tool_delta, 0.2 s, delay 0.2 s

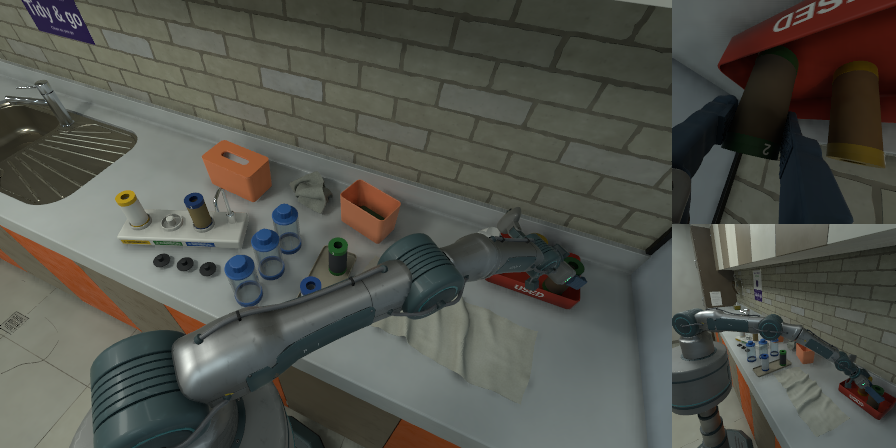R 614 802 543, 68 64 34, -44 -1 90, 54. Base. Camera 901, 1 76 65, 100 -1 0

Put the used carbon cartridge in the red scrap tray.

R508500509500500500491 B500500500
